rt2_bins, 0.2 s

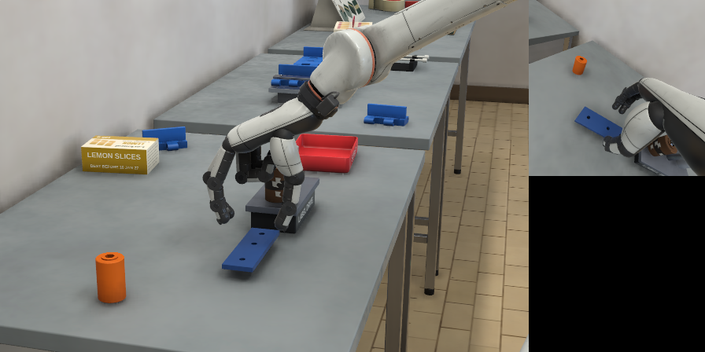R 607 106 926, 5 7 -100, 98 20 6, 69, tips 21 21 176, 33 112 178, 9 112 178, -14 57 90, -31 57 82. Base. Camera -4 1235 1404, 44 -84 -31, -89 -46 0

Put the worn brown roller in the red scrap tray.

0 132 109 158 124 130 128 140 128 132 128 128 126 128 128 127 128 128 128 129 128 128 128 128 128 128
